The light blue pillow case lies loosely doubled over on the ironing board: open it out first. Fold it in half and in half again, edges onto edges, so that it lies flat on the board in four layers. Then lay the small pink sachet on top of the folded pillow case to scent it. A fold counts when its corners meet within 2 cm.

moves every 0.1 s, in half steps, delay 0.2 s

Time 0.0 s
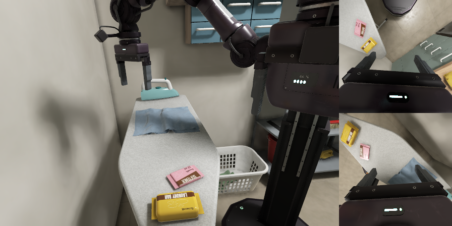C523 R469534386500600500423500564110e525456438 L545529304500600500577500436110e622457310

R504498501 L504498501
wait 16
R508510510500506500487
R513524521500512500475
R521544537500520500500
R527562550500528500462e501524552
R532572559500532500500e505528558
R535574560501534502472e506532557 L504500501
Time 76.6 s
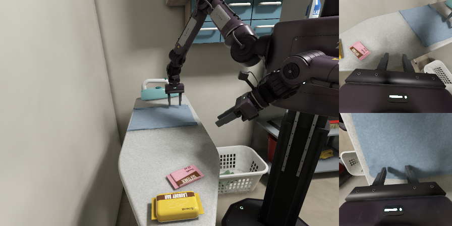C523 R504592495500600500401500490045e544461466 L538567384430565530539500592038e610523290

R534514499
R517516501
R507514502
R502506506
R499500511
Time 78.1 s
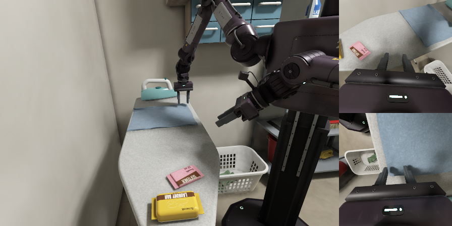C523 R517590499500600500400500491044e549457465 L539567384430564530539500592038e610523290

hold
hold
R504512507500500500496e480512504
R506528513e465522508
R506534513e468526513
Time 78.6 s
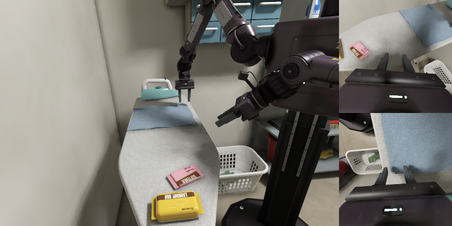C523 R518588500500600500400500491044e549456463 L538567384430565530539500592038e610523290

R505530509e482524515
R503522503
R504512501500500500491
R502506499
R500504500500500500490
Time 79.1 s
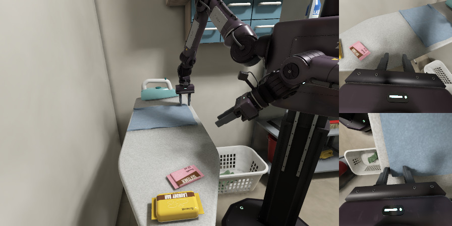C523 R519596502500600500400500491040e543461466 L538567384430565530539500592038e610523290

R497504499500500500490
R497504499499500498490
R493504498499500498490
R496504499499500498494
R493504498
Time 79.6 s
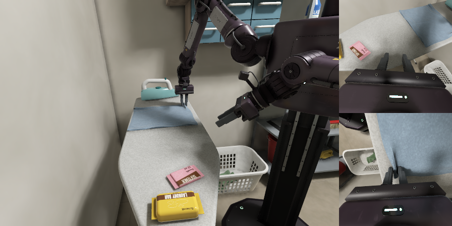C523 R517596502499600500400499491012e542462466 L539567384430564530539500592038e610523290

R493504498
R491504499
R489504499
R491504499500500500490
hold
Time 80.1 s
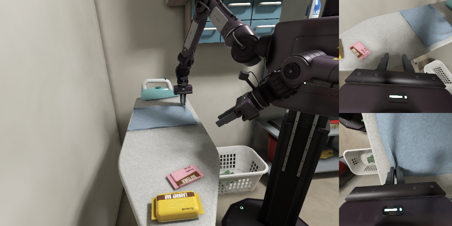C523 R515596502500600500400501491006e541462466 L539567384430564530539500592038e610523290

R499504496499500503500
hold
hold
hold
hold
